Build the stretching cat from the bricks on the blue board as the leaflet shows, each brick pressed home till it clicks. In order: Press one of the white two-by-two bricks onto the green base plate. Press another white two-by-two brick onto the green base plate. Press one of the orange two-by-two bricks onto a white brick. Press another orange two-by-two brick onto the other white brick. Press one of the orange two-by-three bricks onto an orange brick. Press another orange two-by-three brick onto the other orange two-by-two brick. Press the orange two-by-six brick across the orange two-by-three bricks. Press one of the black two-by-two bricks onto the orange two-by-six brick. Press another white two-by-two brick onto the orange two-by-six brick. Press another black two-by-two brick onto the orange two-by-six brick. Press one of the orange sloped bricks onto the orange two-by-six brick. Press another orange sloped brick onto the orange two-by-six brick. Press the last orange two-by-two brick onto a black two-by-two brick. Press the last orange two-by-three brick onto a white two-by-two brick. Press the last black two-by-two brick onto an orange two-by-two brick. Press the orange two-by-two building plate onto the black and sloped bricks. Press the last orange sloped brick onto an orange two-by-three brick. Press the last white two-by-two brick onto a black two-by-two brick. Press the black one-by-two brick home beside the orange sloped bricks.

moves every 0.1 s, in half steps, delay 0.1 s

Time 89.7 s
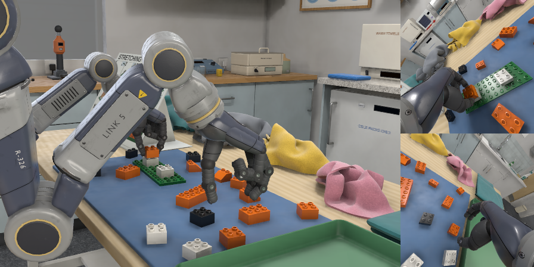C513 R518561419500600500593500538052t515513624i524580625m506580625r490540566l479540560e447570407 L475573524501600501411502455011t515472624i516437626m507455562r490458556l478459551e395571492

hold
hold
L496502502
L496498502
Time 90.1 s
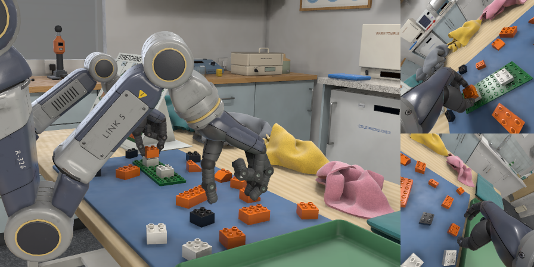C513 R518561419500600500593500538052t515513624i524580625m506580625r490540566l479540560e447570407 L475573524501600501411502455011t515472624i516437626m507455562r490458556l478459551e395571492

L498498501
hold
L497500497
L497502497
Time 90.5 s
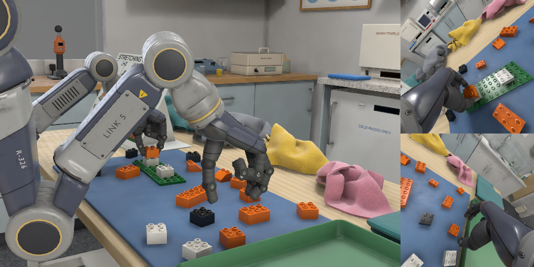C513 R518561419500600500593500538052t515513624i524580625m506580625r490540566l479540560e447570407 L475572524501600501411501455011t515472624i516437626m507455562r490458556l478459551e395571492

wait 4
L499504498
hold
Lt501493498i501507498r500499500
Lt500498500i500503500
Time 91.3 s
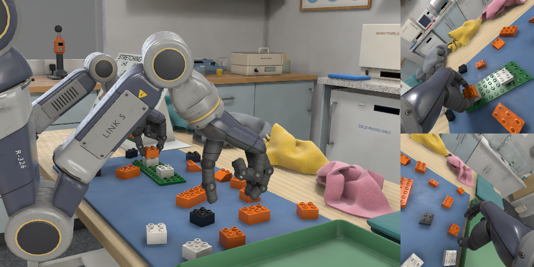C513 R518561419500600500593500538052t515513624i524580625m506580625r490540566l479540560e447570407 L475573524501600501411501455011t515472624i516436626m507455562r490457556l478459551e395571491

Lt500501500i500499500r500501500
L497502499t500502500i500498500r500501500
Lt500503500i500497500
Lt500504500i500496500
Lt501506500i500492500m500501505r500500503l500500503
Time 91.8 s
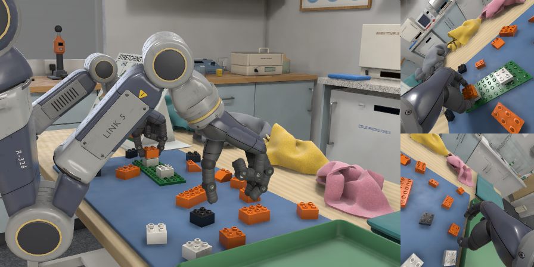C513 R518562419500600500593500538052t515513624i524580625m506580625r490540566l479540560e447570407 L475573524501600501411501455015t515474624i516433626m507455562r490458556l478459551e395571491

Li500494499m500501506r500501504l500501503
Lt500503500m500500506r500501507l501502506
Lm499500506
L499498498i499500500m499501505r500501504l500500503
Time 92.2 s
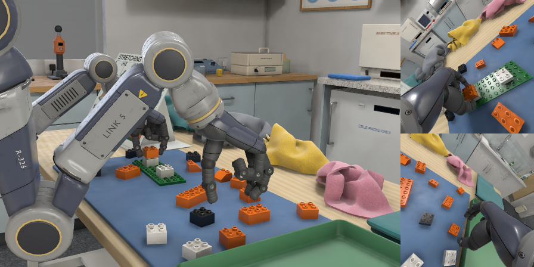C513 R518561419500600500593500538052t515513624i524580625m506580625r490540566l479540560e447570407 L475573524501600501411501455024t515480624i516427625m507456568r490459561l478460555e395571491

L497490499m500501504r500500502l500500502
L497482497m500500502r500500502
L498476496
L498472496498500501500m500500501l500500501
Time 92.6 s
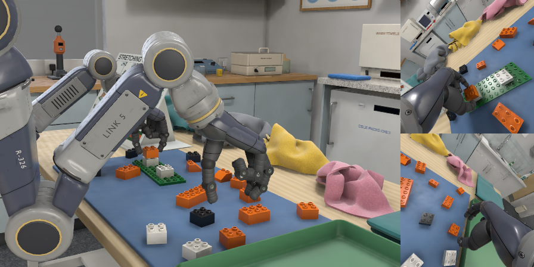C513 R518561419500600500593500538052t515513624i524580625m506580625r490540566l479540560e447570407 L475571524501600501411501455024t515480624i515426625m506457573r490460565l479461559e396570492

L498476496
L498484496498502501500
L499490498
hold
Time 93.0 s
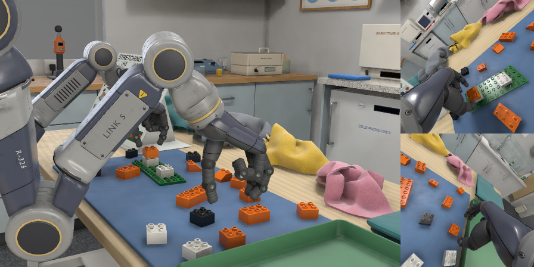C513 R518561419500600500593500538052t515513624i524580625m506580625r490540566l479540560e447570407 L475567523500600500410500455024t515480624i515426625m506457574r490460566l479461560e399569494

hold
hold
L500498500t500491500i500508500
L501494502500502500500t500495500i500505500
Lt500495500i500505500
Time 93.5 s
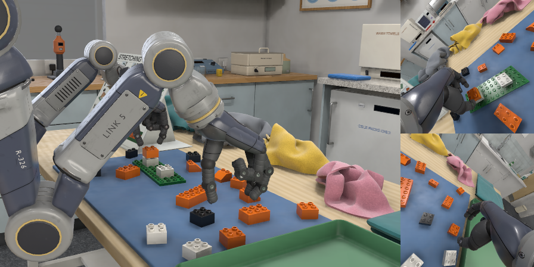C513 R518561419500600500593500538052t515513624i524580625m506580625r490540566l479540560e447570407 L475566523500600500410500456017t515476625i515430625m506457574r490460566l479461560e400569494

Lt500496500i500505500
Lt500496500
Lt500495500i500505500
Lt500495500i500505500
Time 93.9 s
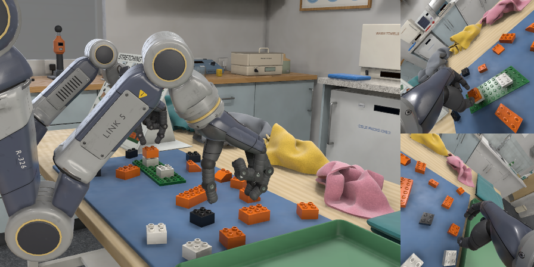C513 R518561419500600500593500538052t515513624i524580625m506580625r490540566l479540560e447570407 L475565523500600500410500456011t515472625i515435625m506457574r490460566l479461560e400569495

Lt500496500i501505500
Lt500495500i501505500
Lt500495500i501505500
Lt500496499i500504499m500500499l500500499
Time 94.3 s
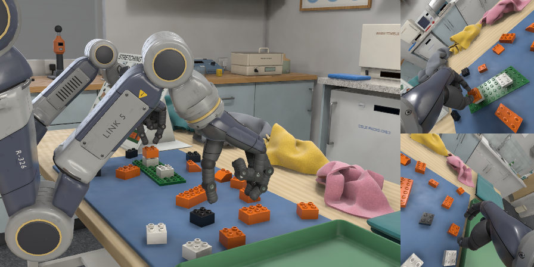C513 R518561419500600500593500538052t515513624i524580625m506580625r490540566l479540560e447570407 L475565523500600500410500456001t515465625i516442626m506457574r490460566l479461560e400569495

Lt500498500i500502500m500499500l500501500
Lm500500501
Lm500500501
hold
Ll500499500
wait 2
L500502500
L500508500
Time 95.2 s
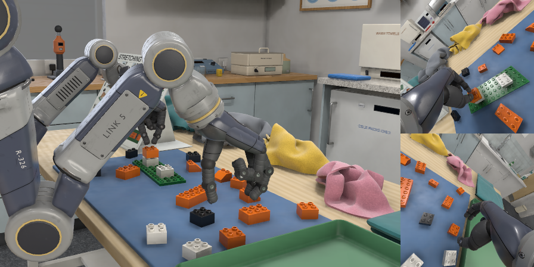C513 R518561419500600500593500538052t515513624i524580625m506580625r490540566l479540560e447570407 L475565523500600500410500456000t515462625i516444626m506456575r490460566l479461560e400569495

L497512499
L497512499
L497512499
L497514499
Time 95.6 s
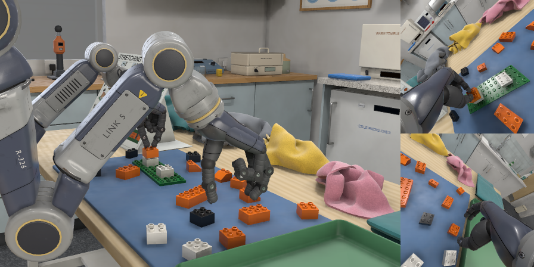C513 R518561419500600500593500538052t515513624i524580625m506580625r490540566l479540560e447570407 L475567524500600500410500456000t515463625i516444626m506456575r490460566l479461560e399569494

L500514500i500499500
L500514500
L500516500
Lt501498499
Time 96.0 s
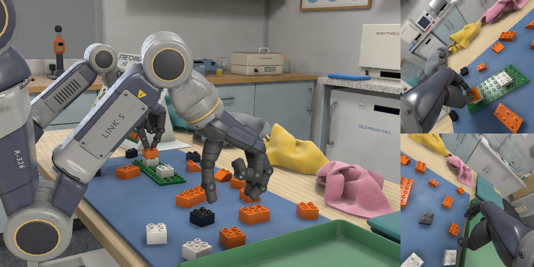C513 R517561419500600500593499538052t515513624i524580625m506580625r490540566l479540560e447569407 L475568523501600500410501456000t515463625i516445625m506456575r490460566l479461560e398569494

L498516501
hold
hold
hold
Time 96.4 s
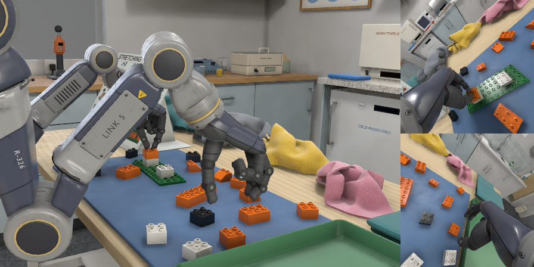C513 R518562419500600500593500538052t515513624i524580625m506580625r490540566l479540560e447570407 L475568523500600500410500456000t515462624i516443626m506456575r490460566l479461560e398569494

hold
Li499500500
Lt501500501
hold
Li500501500
Ri500501500
Rt499495501i498507501m499490496
Rt500486501i496515501m498475482
Rt500479499i495521499m499468464
Rt500481498i494515498m501476461
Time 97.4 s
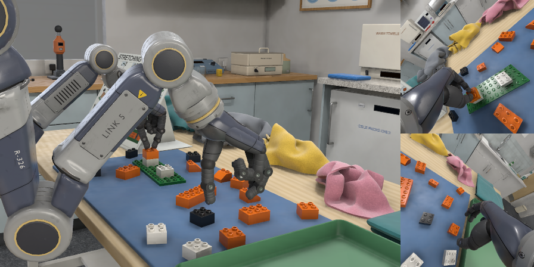C513 R518561419500600500593499538056t515507625i522589627m505567618r490540566l479540560e447570407 L475568523500600500410500456000t515462624i516444626m506456575r490460566l479461560e398569494

Ri495509498m501490471
hold
hold
Rm500500498 Lt502501501
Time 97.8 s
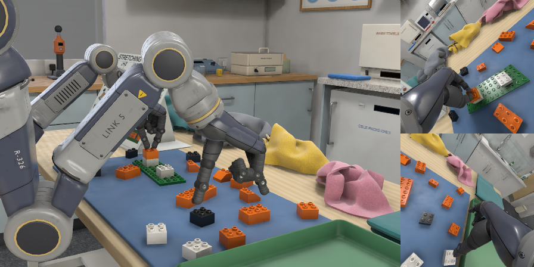C513 R518561419500600500593499538070t515489623i516604624m506543578r490540566l479540560e447569407 L475568523500600500410500456000t515462624i516444626m506456575r490460566l479461560e398569494

hold
hold
Lt502501500
hold
Lt502502500
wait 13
L498512501t502502501
R498502501 L496500500
R498504501t500501500i500501500 L490484502i500499499
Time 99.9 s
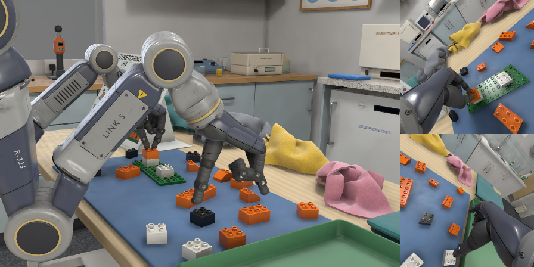C513 R518561419500600500593500538071t515488623i515604624m506543574r490540566l479540560e447569407 L475568523500600500410500456000t515462624i516444626m506456575r490460566l479461560e399569494

R498506501i500501500 L479474507500506500500i500499500
R497510499t500507501i500496501 L467474510500512500500t499503500i500496500
R497512499 L465484509499522498500t498504499i499495500
R498512501t500508501i500493501 L468492508499530498500t498502499i499497500
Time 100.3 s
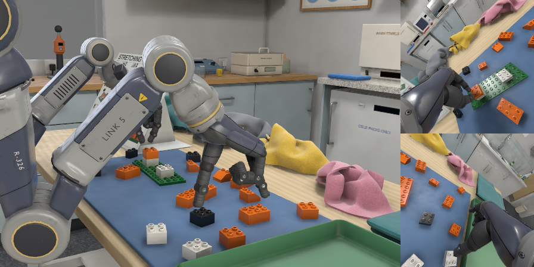C513 R518563419500600500593500538067t515491623i515603625m506543574r490540566l479540560e445570406 L471564525500600500408500460000t517465625i516442626m506456575r490460566l479461560e399569495

R500514500500498500500t500507500i500493499 L467498510500532500500t499506500i499493500
R500516500t500509500i500495499 L461500511500532500500t500504500i500496500
R499516498t500505500i500496498 L457500511500532500500t500509500i500491500
R498514501t500509500i500492499 L456498509500534500500t500503500i500497500
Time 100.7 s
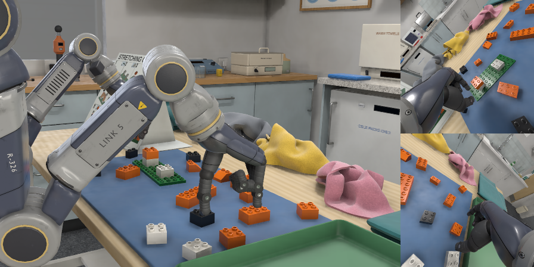C513 R518567419500600500592500539050t515501624i515591626m506543574r490540566l479540560e443571404 L464563527500600500401500483009t515470624i515436625m506456575r490460566l479461560e397569496

R498514501501500502500t500512500i500489500 L458498510500534500500t500509500i499491500
R500514500t500505500i500496500 L459500512501532502500t500503500i499497500
R500514500t501515499i501487499m500500497r500500498l500500498 L457502513499530503500t500507500i500493500
R498512501t500503500i500495500m501500500r501500500l500499500 L459502512498530501500
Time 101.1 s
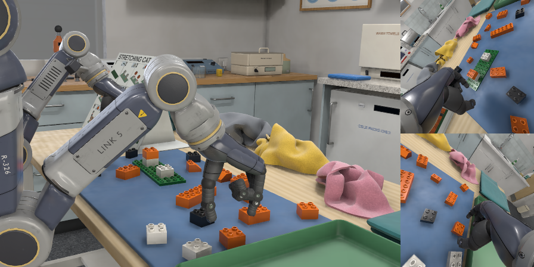C513 R518570419499600500592501539035t515512624i515581625m506543574r490540566l479540560e441571402 L454563530500600500400500509021t515478624i515428625m506456575r490460566l479461560e395569499

R498508501t500502500m500500501r500500501 L467500510500526500500e483496525
R497506499t500506499i500493499m500500501r499500500l500500501 L473500508500522500500e467496534
R497506499t500501500i500501500r499500500 L478502505500516500500e466496531
R497506499t500499500 L482500504500510500500e472496521
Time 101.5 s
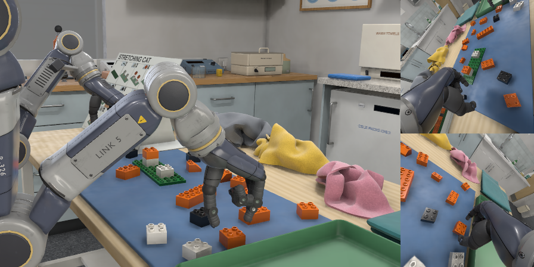C513 R518572420499600500592501539025t515518624i516574625m506543574r490540566l479539560e439572400 L447563532500600500404500529027t515482624i515424625m506456575r490460566l479461560e391568504

L489500500
L497500497500502500500
hold
hold
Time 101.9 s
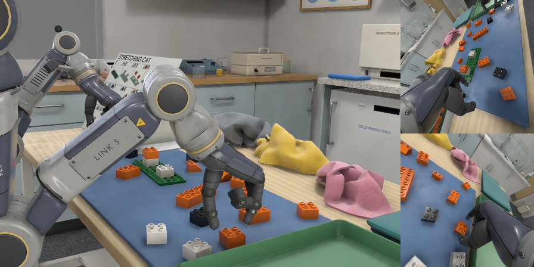C513 R518573420499600500592500539027t515518624i516576625m506543574r490540566l479539560e438572399 L445564533500600500406500534027t515482624i515424625m506456575r490460566l479461560e388568506

hold
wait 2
R499504498
R500508500
R500514500
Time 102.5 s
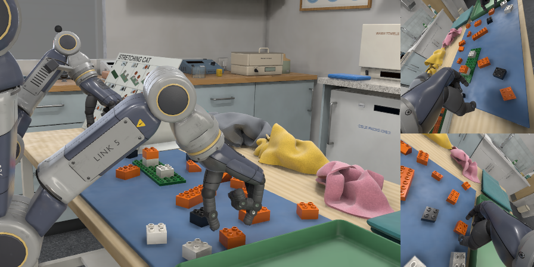C513 R518574420499600500592501539027t515518624i515576625m506543574r490540566l479539560e438572399 L445564533500600500406500534027t515482624i515424625m506456575r490460566l479461560e388568506

R499518498499500498500
R501518497
R501514497
R499512498
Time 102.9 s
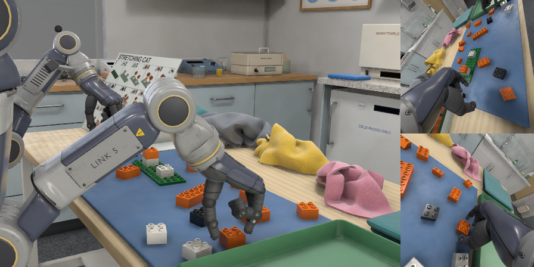C513 R518577420500600500592500539027t515518624i515576625m506543574r490540566l479539560e435572397 L445564533500600500406500534027t515482624i515424625m506456575r490460566l479461560e388568506

R499510498
hold
hold
Rt500504500i499496500
Rt500512500i500488500
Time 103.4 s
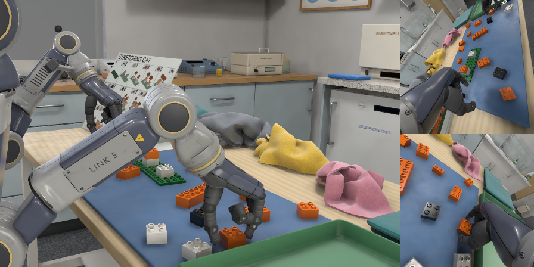C513 R518579420500600500592500539027t515518624i515576625m506543574r490540566l479539560e434573395 L445564533500600500406500534027t515482624i515424625m506456575r490460566l479461560e388568506

Ri500488500
Rt500510500i501487500
Rt500501500i500496499
Rt501506499i501492498m500500498r500500498l500500498
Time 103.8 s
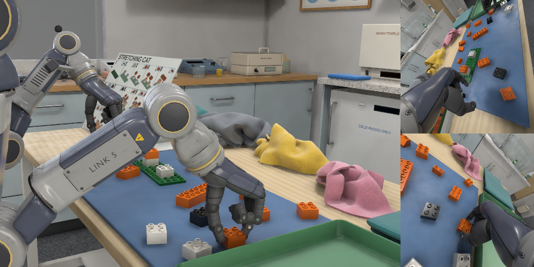C513 R518579419500600500592500539013t515527624i515567626m506543574r490540566l479539560e434573395 L445564533500600500406500534027t515482624i515424625m506456575r490460566l478461560e388568506

Rt501511498i501489497m500500497r500500497l501500497
Rm500500497
Rm500500497r500500497l501501497
Rm500500497r500500497
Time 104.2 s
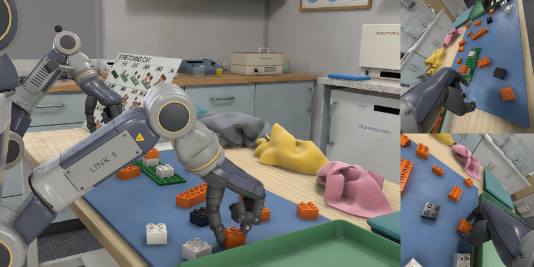C513 R518579420500600500592500539010t515528625i515563626m506544572r490540564l479539557e434573395 L445564533500600500406500534027t515482624i515424625m506456575r490460566l478461560e388568506

Ri502489497m500500497r500500497l500500498
R500498500m500500497r500500497l500500498
R500484500m500500497r500501497l500501498
R499470503
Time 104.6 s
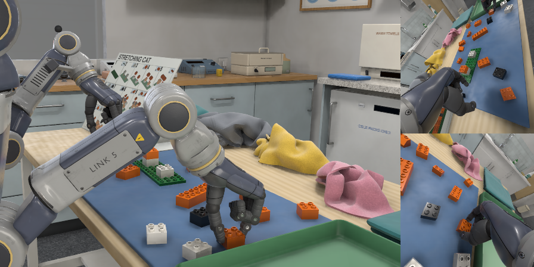C513 R518579420500600500592500539010t515528625i516563626m507544568r490540560l478540554e434573395 L445564533500600500406500534027t515482624i515424625m506456575r490460566l478460560e388568506

R496456511t501511497m500500497r500501498l501501498
R492448526
R480462548
R469480569500498500500m500501499r500501499l500501499
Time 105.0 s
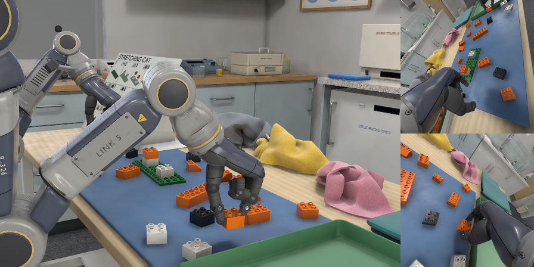C513 R518570423500600500592500539010t515528625i516563626m507544564r490541557l479541552e440572401 L445564533500600500406500534027t515482624i515424625m506456575r490460566l478460560e388568506

R467490578
R468494580500498500500
R468498580
R465500579500498500500
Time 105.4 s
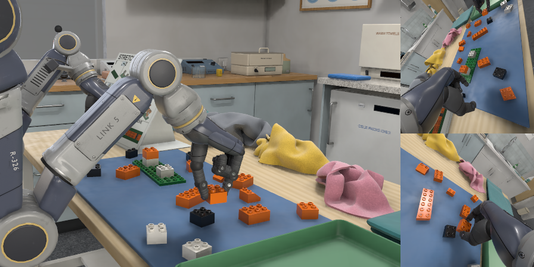C513 R511567440500600500592500540010t515528625i516563626m507545563r490542556l479542551e440571404 L445564533500600500406500534027t515482624i515424625m506456575r490460566l478460560e388568506

R465500579
R465496577503498501500
R467494578
R469496577500498500500e498488540
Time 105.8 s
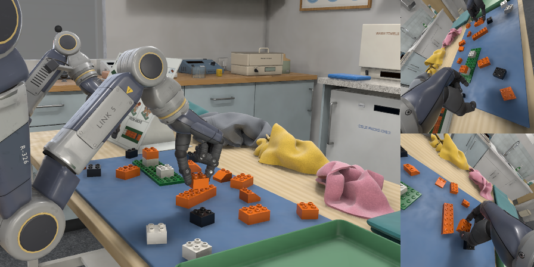C513 R503567458500600500591500541010t515528625i516563626m507545563r490542556l479542551e440570408 L445564533500600500406500534027t515482624i515424625m506456575r490460566l478460560e388568506

R468496580500496500500
R467496583
R468496580
R468498580502498499500 L499498498
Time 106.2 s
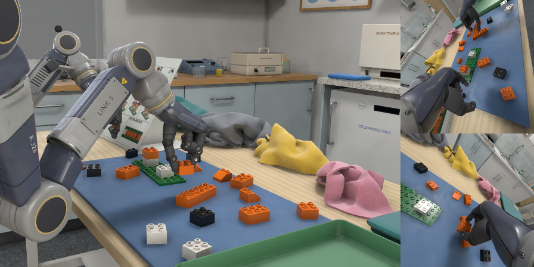C513 R497566474500600500591500542010t515528625i516563626m507545563r490542556l479542551e440567417 L445564533500600500406500534027t515482624i515424625m506456575r490460566l478460560e388568506

R468498580
R470498575500498500500
R474500564
R479504551502498499500
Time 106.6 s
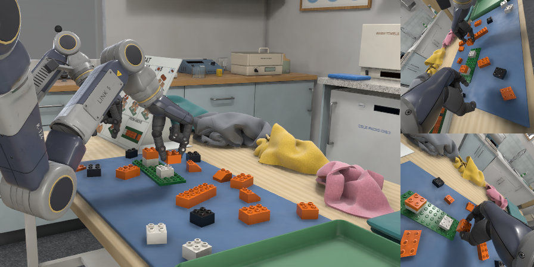C513 R489566494500600500590500544011t515528625i516563626m507545563r490542556l479542551e440563427 L445564533500600500406500534027t515482624i515424625m506456575r490460566l478460560e388568506

R485510531
R491516515
R495514504
R497510499
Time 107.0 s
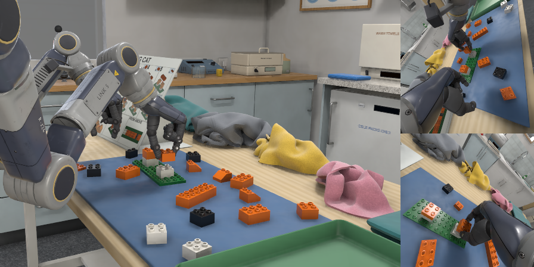C513 R486569503500600500590500544011t515528625i516563626m507545563r490542556l479542551e439561430 L445564533500600500406500534027t515482624i515424625m506456575r490460566l478460560e388568506

hold
hold
hold
hold
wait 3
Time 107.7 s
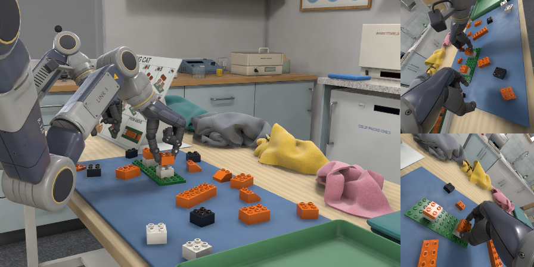C513 R486570503500600500590500544011t515528625i516563626m507545563r490542556l479542551e439561429 L445564533500600500406500534027t515482624i515424625m506456575r490460566l478460560e388568506

R500498496
hold
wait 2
R500502496
R499506494
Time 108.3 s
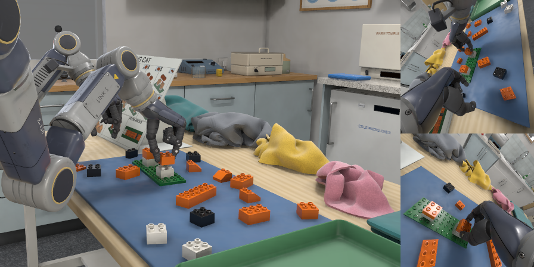C513 R486570503500600500590500544011t515528625i516563626m507545563r490542556l479542551e439562429 L445564533500600500406500534027t515482624i515424625m506456575r490460566l478460560e388568506

R497506493
R497504493
R498502496499500498500
hold
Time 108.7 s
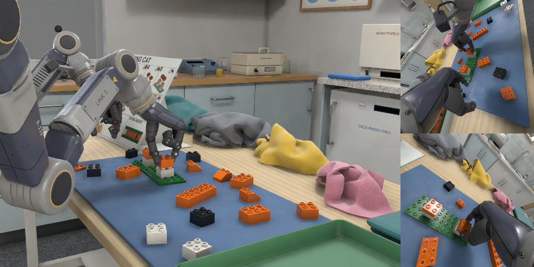C513 R486571502500600500590500544011t515528625i516563626m507545563r490542556l479542551e439562428 L445564533500600500406500534027t515482624i515424625m506456575r490460566l478460560e388568506

hold
hold
R499500498
hold
R499502498
